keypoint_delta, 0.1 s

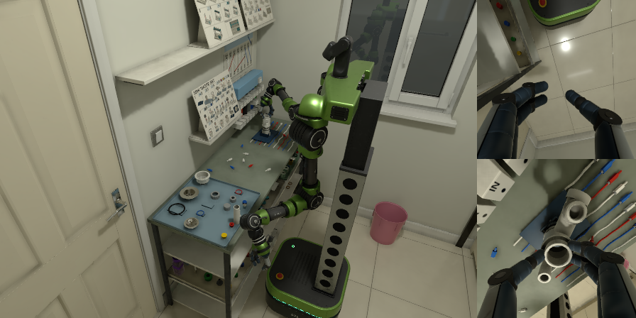R 204 1028 2098, 4 100 2, 90 -5 43, 32, tips 0 -24 145, 12 25 146, -12 26 146. L 100 1216 933, 0 100 0, 68 0 -73, 26, tips 0 22 146, 12 -21 146, -12 -21 146. Base. Camera 1980, 0 56 83, 100 0 0

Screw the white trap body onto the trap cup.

R501503500512500507486502494t500527489i500477492m500476491 L500500500497500503503500497i500500500m500500500 B500500500
